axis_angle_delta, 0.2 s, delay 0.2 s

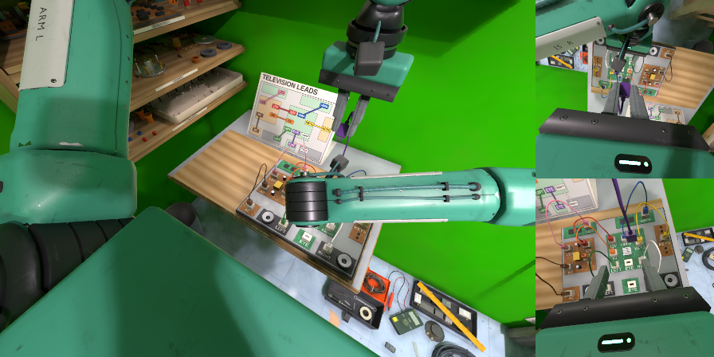R 462 93 242, 64 -1 -76, -2 -100 0, 55. L 462 95 474, 0 0 -100, 0 100 0, 17. Base. Head 32 50. Camera 121 42 704, 54 34 -77, 53 -85 0

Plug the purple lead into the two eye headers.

right position: 0.9 -0.1 0.0; gripper: 5.8
left position: 0.0 0.0 0.0; gripper: 0.0
base: 0.0 0.0 0.0
head: 0.0 -0.1
